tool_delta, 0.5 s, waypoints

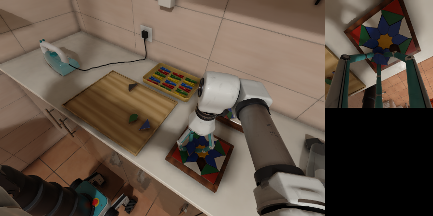R 137 530 263, -1 100 0, -9 0 -100, 35, tips 0 -24 199, 20 12 200, -21 12 199. Base. Camera 598, 4 76 64, 100 -5 0

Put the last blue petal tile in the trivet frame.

R547539515500500496485t500505499i493495498m507497498 B500500500
